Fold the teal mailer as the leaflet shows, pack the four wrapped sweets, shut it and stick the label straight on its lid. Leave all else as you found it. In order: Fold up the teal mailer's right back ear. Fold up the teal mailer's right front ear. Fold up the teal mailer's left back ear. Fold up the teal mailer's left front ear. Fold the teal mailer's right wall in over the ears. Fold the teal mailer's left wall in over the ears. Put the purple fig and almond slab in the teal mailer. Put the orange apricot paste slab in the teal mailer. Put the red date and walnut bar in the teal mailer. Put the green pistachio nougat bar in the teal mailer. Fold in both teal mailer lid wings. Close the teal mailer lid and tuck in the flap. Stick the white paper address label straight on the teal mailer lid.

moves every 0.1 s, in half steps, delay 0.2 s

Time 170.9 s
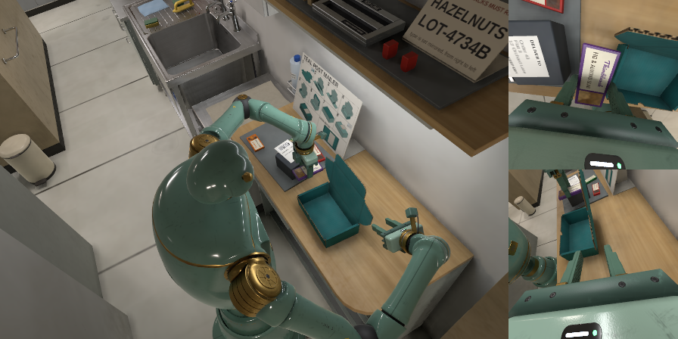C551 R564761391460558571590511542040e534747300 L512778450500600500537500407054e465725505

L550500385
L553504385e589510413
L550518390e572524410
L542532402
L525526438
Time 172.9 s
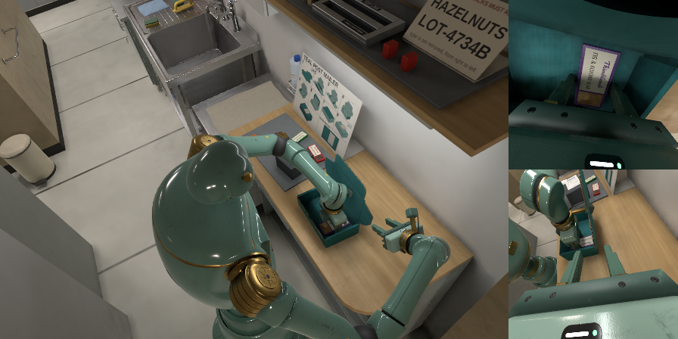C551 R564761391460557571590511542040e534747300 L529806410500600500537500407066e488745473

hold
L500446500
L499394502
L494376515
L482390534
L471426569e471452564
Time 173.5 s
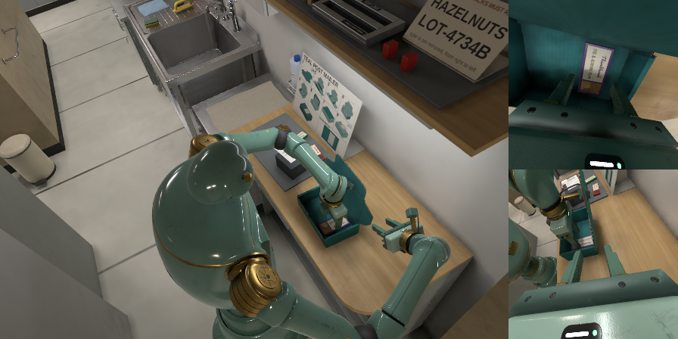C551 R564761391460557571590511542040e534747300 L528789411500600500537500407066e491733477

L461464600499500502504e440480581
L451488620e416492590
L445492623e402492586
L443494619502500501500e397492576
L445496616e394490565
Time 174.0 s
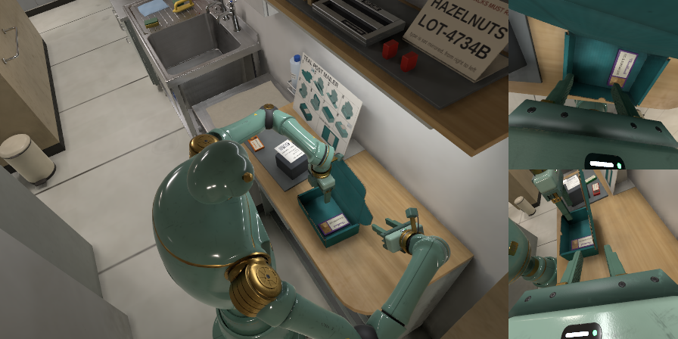C551 R564761391460557571590511542040e534747300 L518778436501600499537499407070e475726498

L446494617e390486555
L445492619502504501500
L437496614502524501500
L427500606502548501505
L419502601502562501500
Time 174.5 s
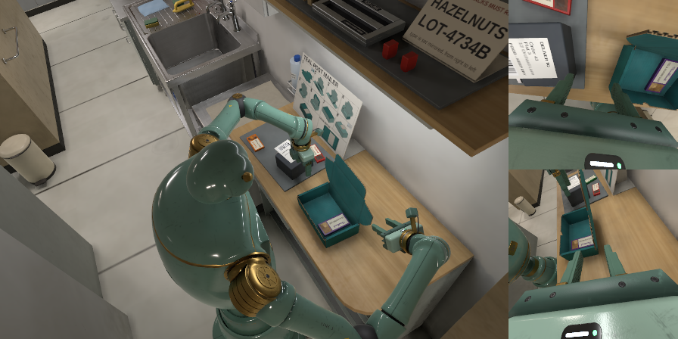C551 R564761391460557571590511542040e534747300 L504777466501600499531499405070e445723512

L415502599502568501500
L414504600502572501500
L417504600502572501500
L420502599502572501500
L418500598500572500505
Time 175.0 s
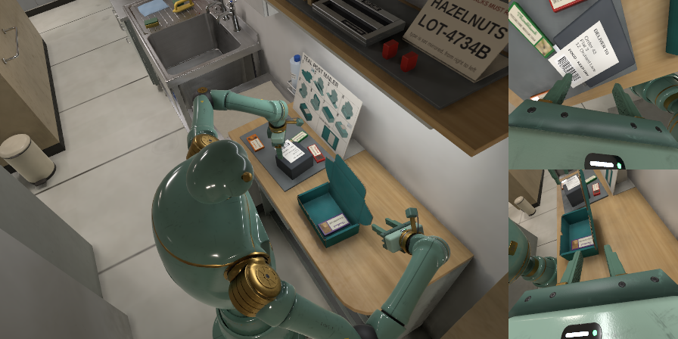C551 R564761391460557571590511542040e534747300 L480778495500600500471500404075e414711514

L418500598500570500500
L419502601502570501500
L421506602502572501500e453474477
L427508594500568500500
L454504557500542500500
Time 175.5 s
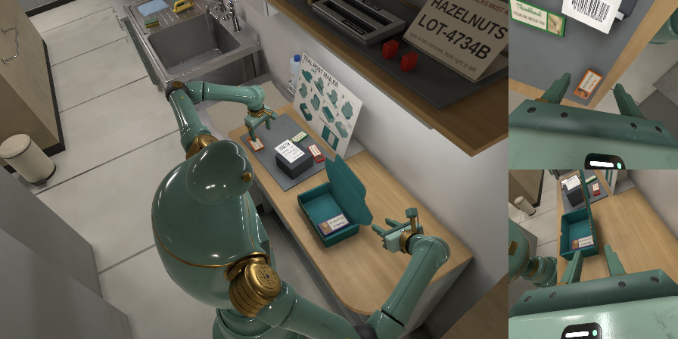C551 R564761391460557571590511542040e534747300 L460779522500600500423500436080e399699509

L482500522502516501503
hold
L501500498502500501496
hold
hold
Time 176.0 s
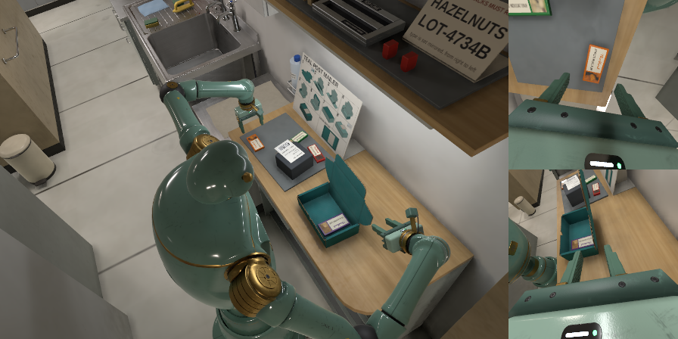C551 R564761391460557571590511542040e534747300 L452780533500600500409500458081e394697506

hold
hold
L499558497500502500489
L497612493
L497620493
L498590496
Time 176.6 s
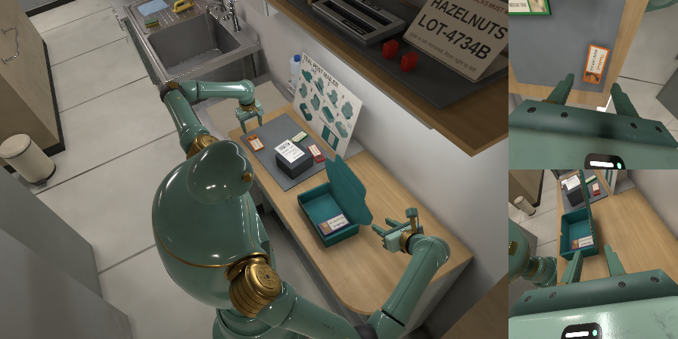C551 R564761391460557571590511542040e534747300 L452788533499600500409499458068e397700508

L498552496501500498500
L497520498501500498470
L498504499
hold
hold
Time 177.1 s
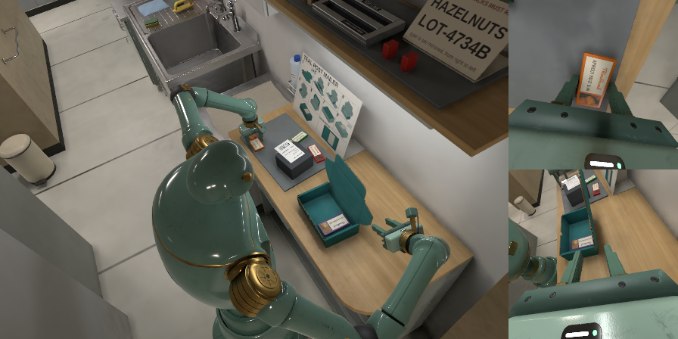C551 R564761391460557571590511542040e534747300 L451804532500600500409500458049e401704510

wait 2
L500450500
L502400497
L510378487
L522390471499496502500e479480488
L545426448499474502500e502502501
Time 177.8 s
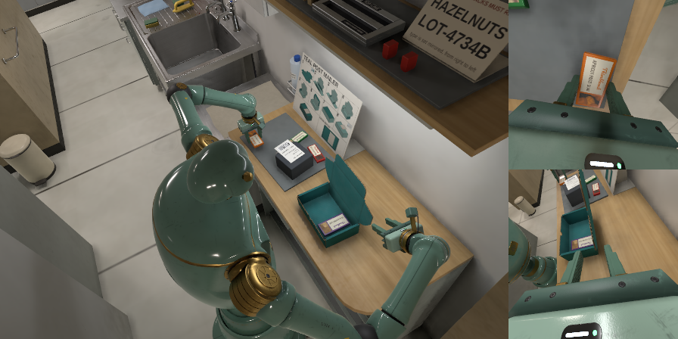C551 R564761391460557571590511542040e534747300 L452791532500600501409500458049e396698507

L566462425498450499500
L578486412498434499500
L582496407500430500500
L580498406499428502500
L577498406498426499500
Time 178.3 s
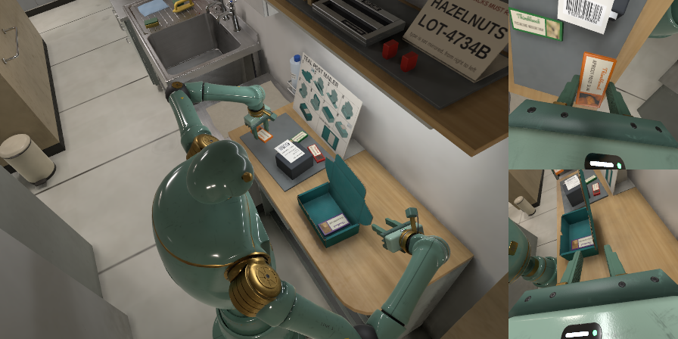C551 R564761391460558571590511542040e534747300 L466778513500600500431500428049e403703511

L575498405498426499500
L576498404500426500500
L576498404500426500500e610550503
L575500405500428500500
L574500404499432497500
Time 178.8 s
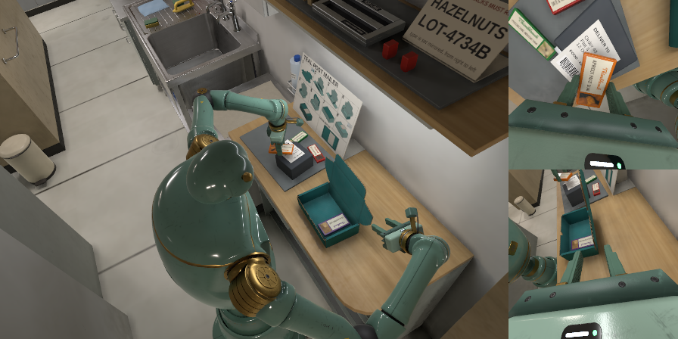C551 R564761391460558571590511542040e534747300 L488778485499600500490500401049e428719514

L570502402499440497500
L562500397498462499500
L554500390
L549502387
L547508386
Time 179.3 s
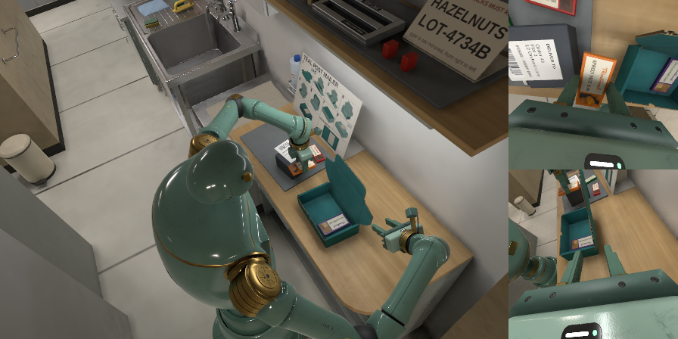C551 R564761391460558571590511542040e534747300 L509778457500600500537500407049e458725508

L548526389e595528431
L544538398e578538428
L526530437
L509510477
hold
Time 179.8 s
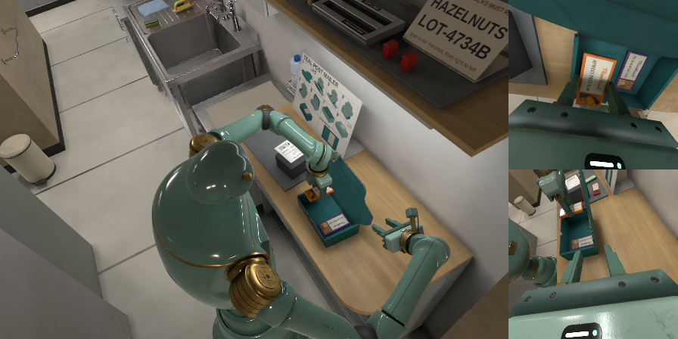C551 R564761391460558571590511542040e534747300 L521784429499600500537500407049e480731492

hold
hold
hold
L497552501502498501500
L496600500
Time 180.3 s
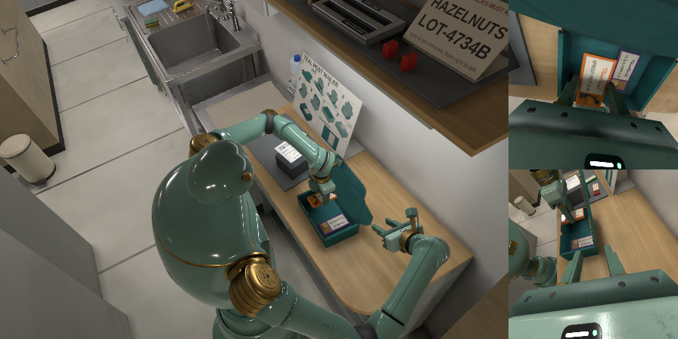C551 R564761391460557571590511542040e534747300 L521784428500600499537499407049e480731492

L497604498
L498578499e476556486
L497546501
L497520501499500497514
L500504500499500497512
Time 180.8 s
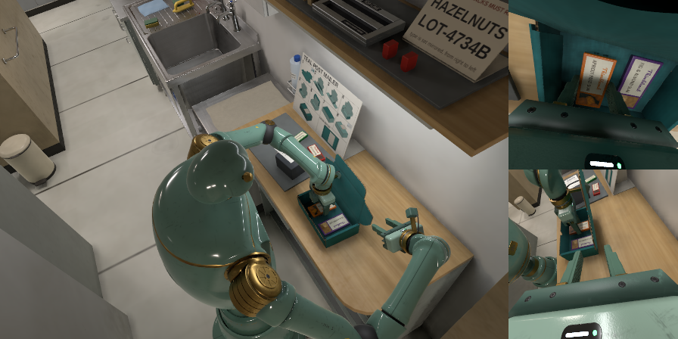C551 R564761391460557571590511542040e534747300 L521805428499600500538501407049e475745488

L500502500500500500500
hold
hold
hold
L502450501
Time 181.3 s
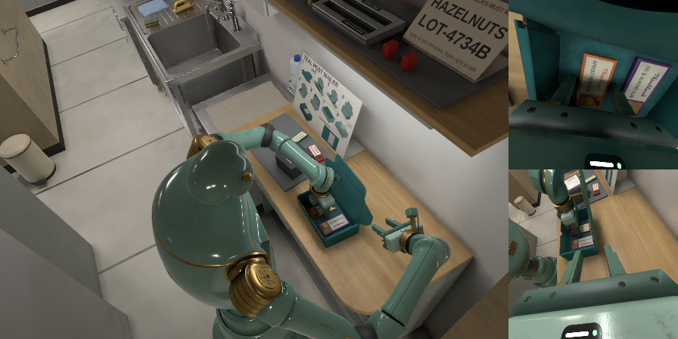C551 R564761391460557571590511542040e534747300 L521806428500600500538500407061e475746488

L501400503
L496378514
L486388531
L470420561
L454456589e430468563
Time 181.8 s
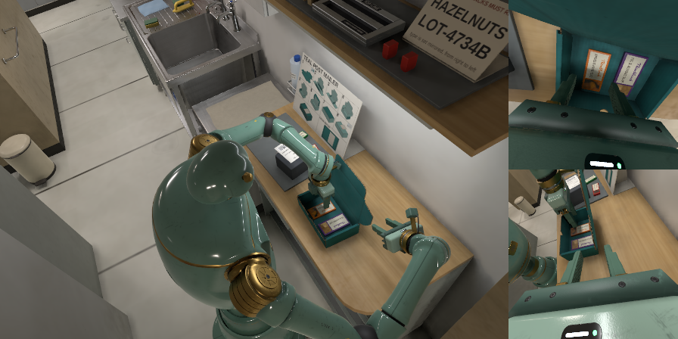C551 R564761391460557571590511542040e534747300 L520784431501600500538500407061e478731494

L445482604e404486564
L443492608e393490557
L443492608502504501500
L448494602502512501504
L478496587501534503500
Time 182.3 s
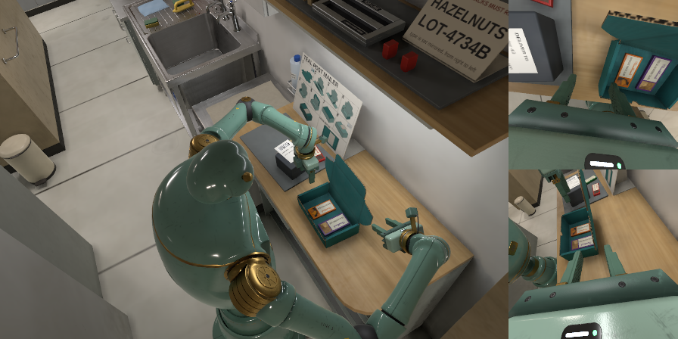C551 R564761391460557571590511542040e534747300 L507778457501600500537500407061e454725509

L510500573501558503503
L528502566502570501500
L530502562500572500500
L528502563501572498500
L529504561501572498503
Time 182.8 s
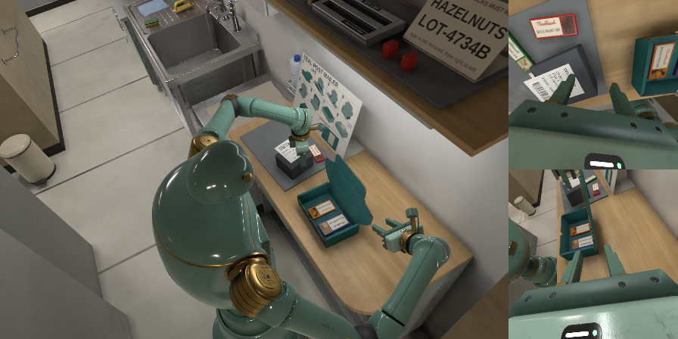C551 R564761391460557571590511542040e534747300 L506778476500600500495500400064e445724512

L530504562503572499500
L532502563503572499500
L529502564501572498500e515520490
L528502563501572498503
L528504563501572498500
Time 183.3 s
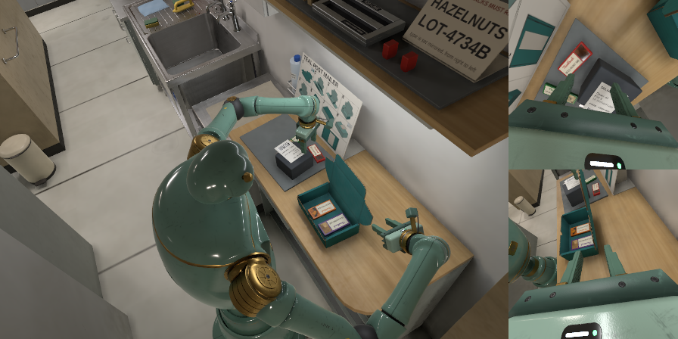C551 R564761391460558571590511542040e534747300 L513779498500600499430499429067e447728510

L527504560503566499500
L519502539503542499500
hold
hold
L498498499500500500500
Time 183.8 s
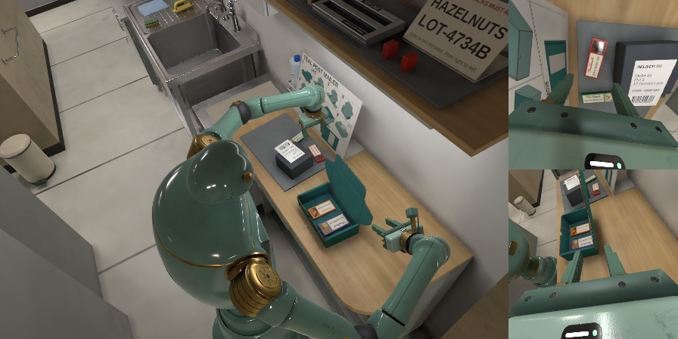C551 R564761391460558571590511542040e534747300 L519780512500600500406500466070e452731508

L500500500
hold
L499500502501500498489
L491500515
L484508527
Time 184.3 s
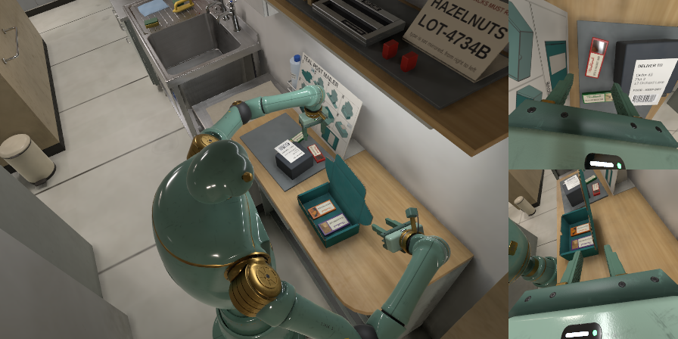C551 R564761391460557571590511542040e534747300 L519780512500600500406500466070e452731508

L487528522
L496550507
L500574500
L503588499
L502582501
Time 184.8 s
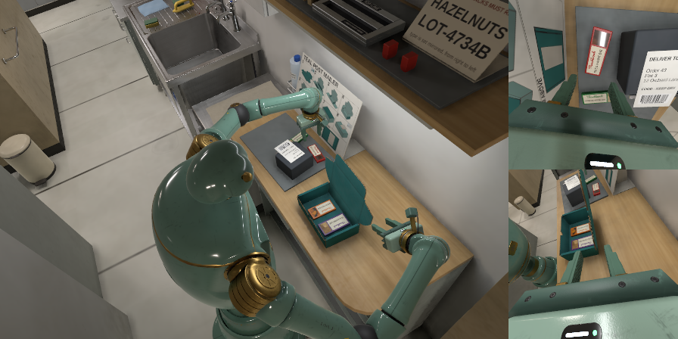C551 R564761391460557571590511542040e534747300 L517790516500600500406500467059e449735507

L500566500
L498538499
L497516498
hold
hold
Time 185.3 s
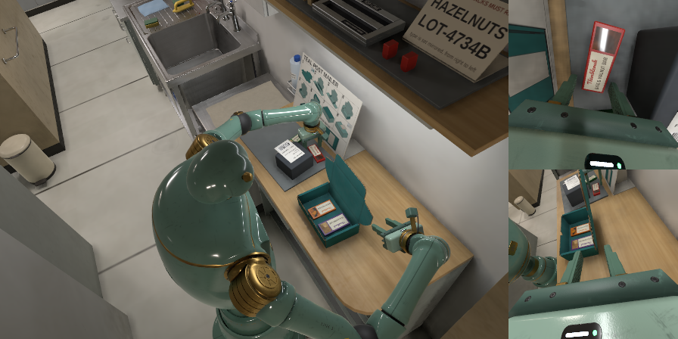C551 R564761391460558571590511542040e534747300 L517804516500600500406500467059e450741504

hold
L498500499500500500471
hold
hold
hold
hold
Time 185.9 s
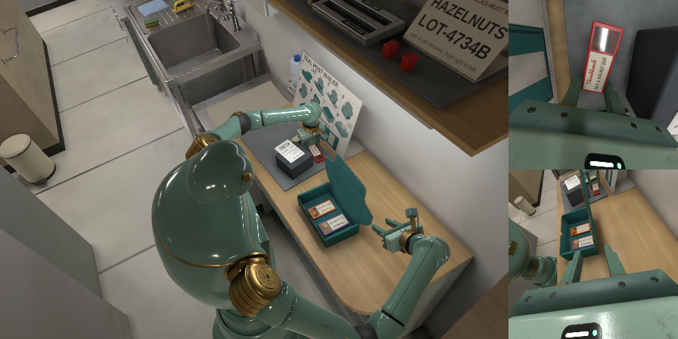C551 R564761391460557571590511542040e534747300 L516804516500600500406500467039e449742504

hold
L501448498
L501398494
L494376483
L485390470499496502500
L476424455499476502500
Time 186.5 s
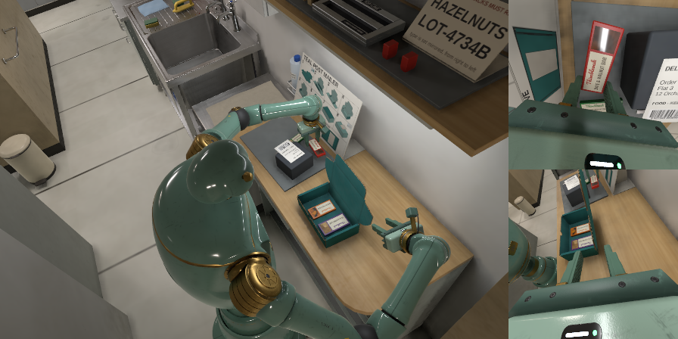C551 R564761391460557571590511542040e534747300 L516788514501600500406501467039e448735508

L469464442499452502500
L467488434499436502500
L468494432499430502500
L468496432497428501500
L467498434497426501500
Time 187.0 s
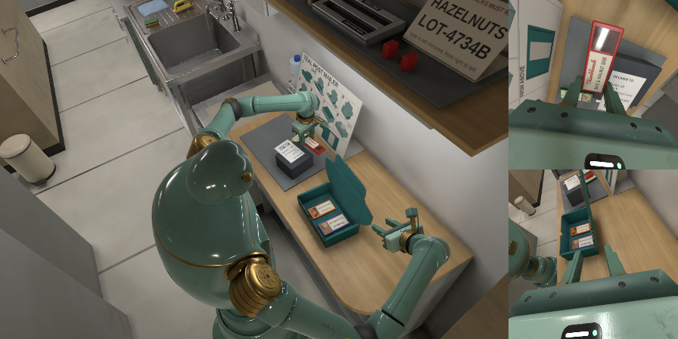C551 R564761391460557571590511542040e534747300 L509778497500600501428501431039e443727511

L469496435497426501500
L469496435500428500500
L470496433500428500500
L469498430497428501500
L470498433497428501500
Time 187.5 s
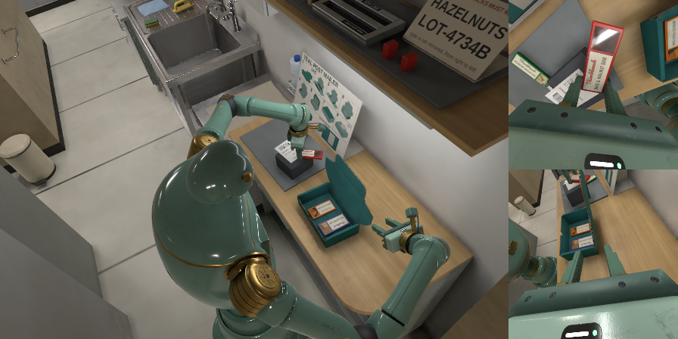C551 R564761391460557571590511542040e534747300 L502778477500600501486501401039e441724513

L473498432498432499500
L494498420500448500500e547512488
L517502405499470502500
L536504393499488502500
L545502389498496499500
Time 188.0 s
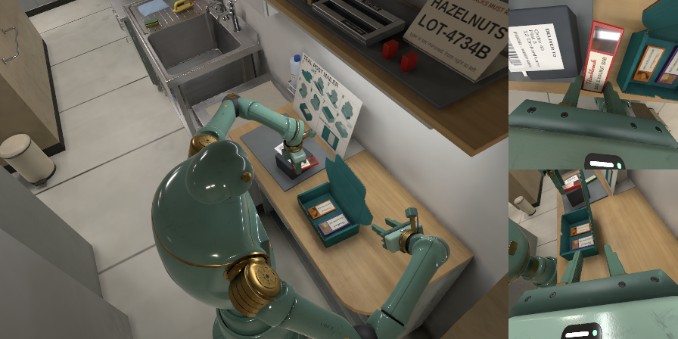C551 R563761391460558571590511542040e534747300 L501778456500600501536501407039e451725510

L546500388
L544498387e607510431
L543500386e600508422
L543504386e590508416
L545518389e575518410
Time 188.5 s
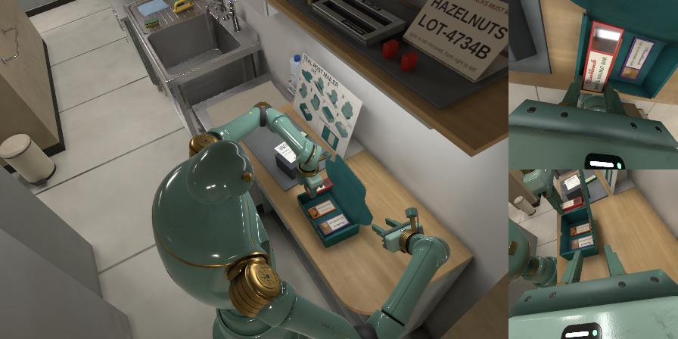C551 R564761391460558571590511542040e534747300 L513778426499600500538501407039e480728494

L542532402e557530413
L525526438
L509510477
hold
hold
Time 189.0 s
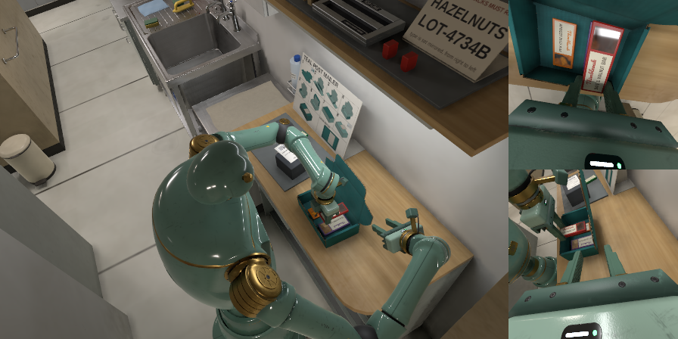C551 R564761391460557571590511542040e534747300 L521783406500600500537500407039e492732477

hold
hold
L500542500
L499584502
L498592499e473570486
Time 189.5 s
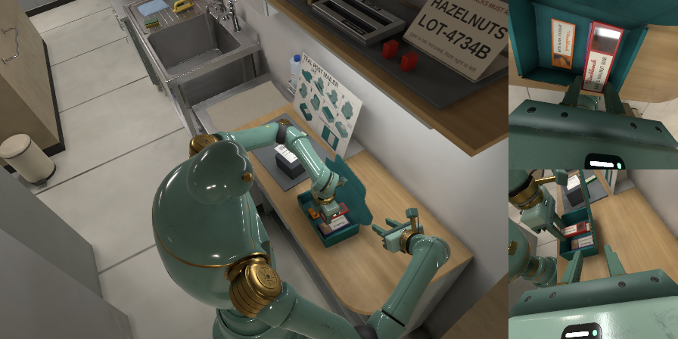C551 R564761391460557571590511542040e534747300 L521786406500600500537500407039e492734477

L499572497e476556486
L498544499
L499520502501500498514
L499504502500500500512
L500500500
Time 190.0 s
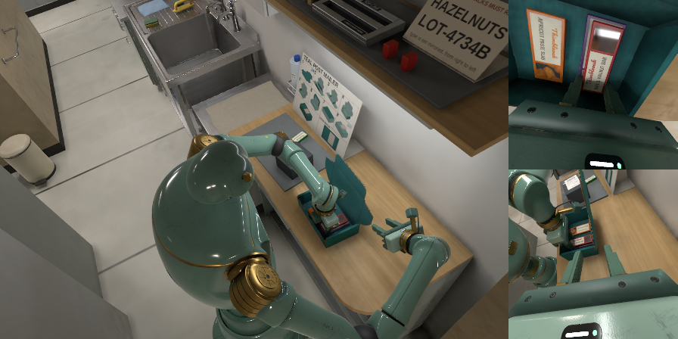C551 R564761391460558571590511542040e534747300 L521802407500600500537500407041e487745474

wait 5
L498498499
hold
hold
hold
L499446502
L496394507
L489384531
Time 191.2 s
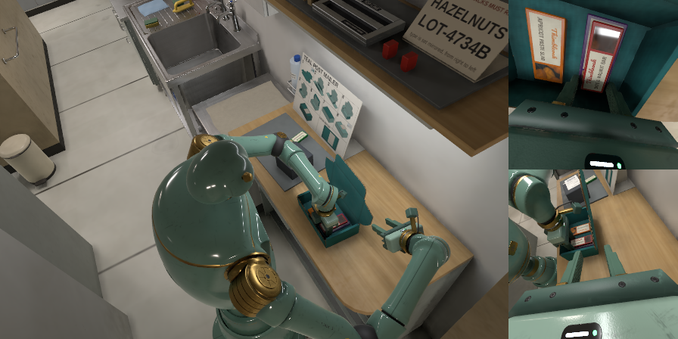C551 R564761391460557571590511542040e534747300 L521802406499600500537500407051e488743475

L477406561500500500503e487432560
L470442594e453462579
L467476618e424484588
L465492628e406492586
L464494630502500501504e397490578
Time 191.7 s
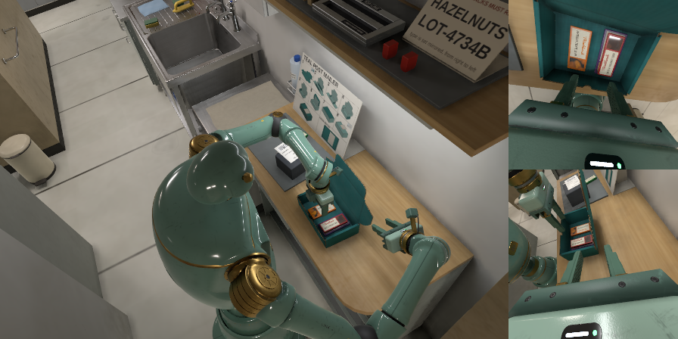C551 R564761391460557571590511542040e534747300 L517779421501600499537499407054e481729492

L465492628e394488567
L467492629e393486557
L468496632501498503500e392484547
L470500636502496501504e397482536
L478502634502490501500
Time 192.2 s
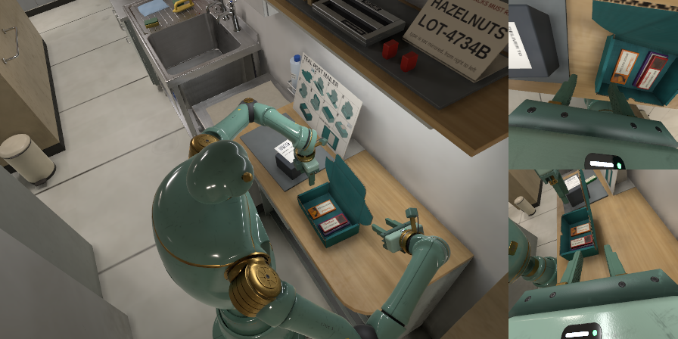C551 R564761391460557571590511542040e534747300 L508777455501600499537499407058e453726509

L486504629502484501500
L490502629502482501500
L491502632502482501505
L490504634503480499500
L490506634501480498500
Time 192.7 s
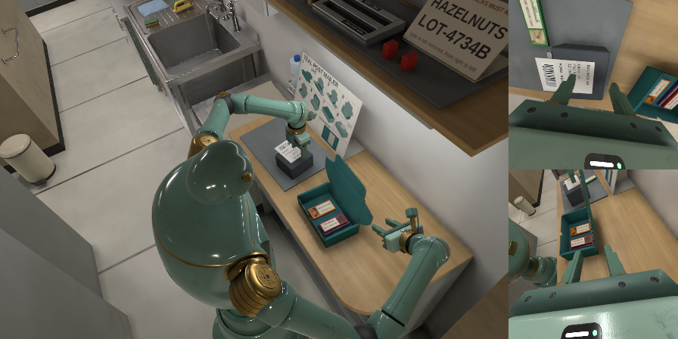C551 R564761391460557571590511542040e534747300 L505778489499600499548500412067e435721514

L493508633501482498500
L496508623503482499500
L499504576
L500500528502496501505
hold
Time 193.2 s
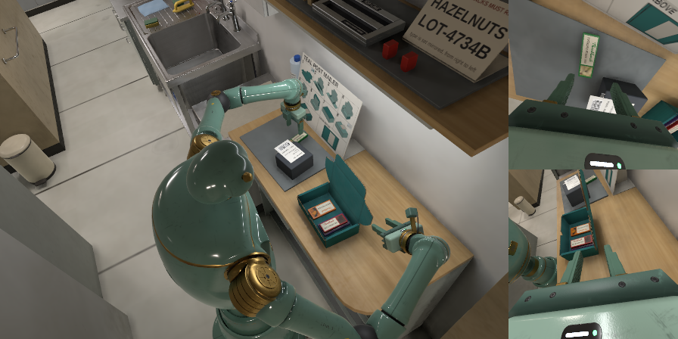C551 R564761391460558571590511542040e534747300 L504780523500600499562500421067e433720514

L499500497501500498497
L501500498501500498500
hold
hold
hold
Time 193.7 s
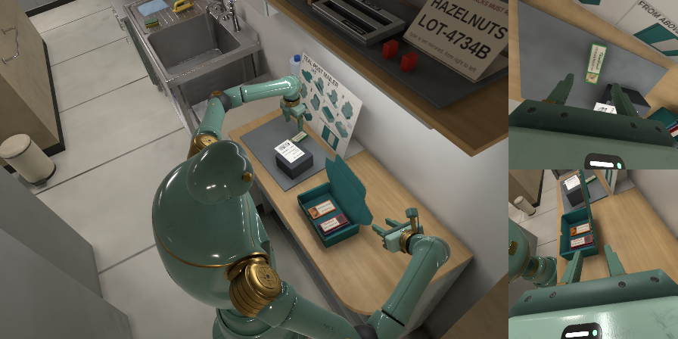C551 R564761391460558571590511542040e534747300 L504780524500600500562500422069e433720514

hold
L505558499500500500490
L512612500500500500489
L509622501
L502594501
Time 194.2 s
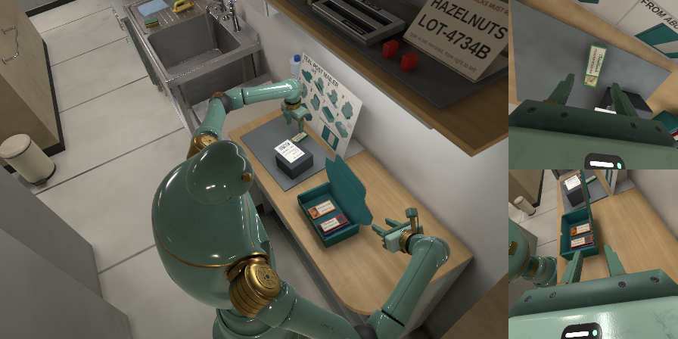C551 R564761391460558571590511542040e534747300 L505791524500600500562500422058e435725513

L498556499
L497522498503500499471
hold
L498502499500500500500
hold
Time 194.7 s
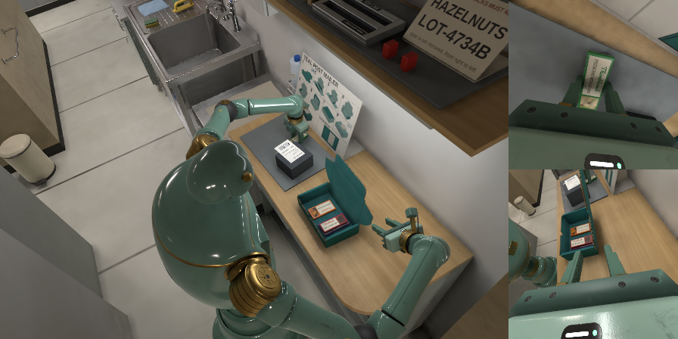C551 R564761391460558571590511542040e534747300 L506804524500600501562501422039e437730511

hold
hold
L500448500
L500394496
L500370481
L499386460
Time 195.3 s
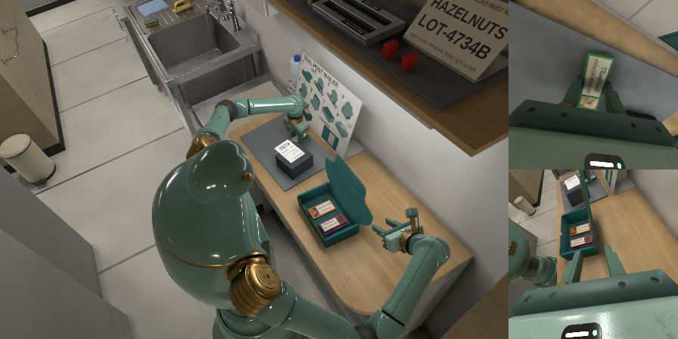C551 R564761391460558571590511542040e534747300 L506798524500600500562500422039e435726513

L501428424499508502500
L502472392499516502500
L504492372499520502500
L506494366497520501500
L507496364497520501500
